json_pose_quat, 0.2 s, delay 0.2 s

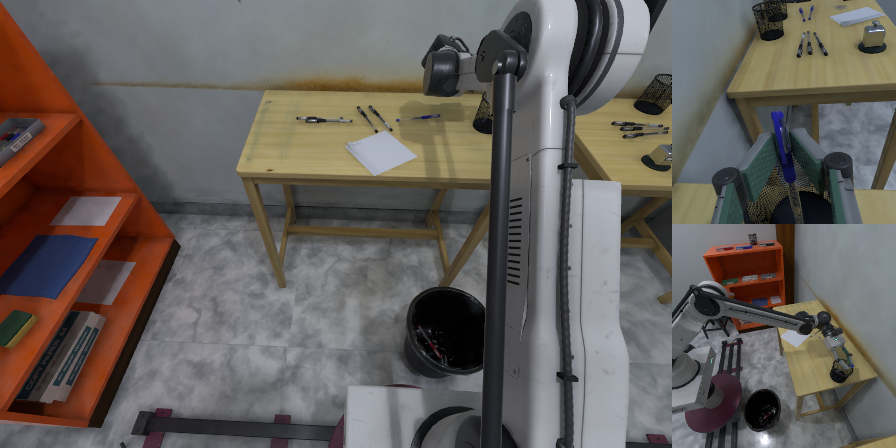R 906 -249 880, 17 -91 -37, -98 -18 0, 13. Base. Camera 55 204 1299, 61 3 -79, 5 -100 0
{"arm": {"position": [0.906, -0.249, 0.880], "rotation": [0.358, 0.637, -0.529, 0.432], "gripper": 0.013}, "base": [0.000, 0.000, 0.000]}

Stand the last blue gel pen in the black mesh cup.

{"arm": {"position": [0.907, -0.249, 0.871], "rotation": [0.356, 0.638, -0.530, 0.430], "gripper": 0.026}}
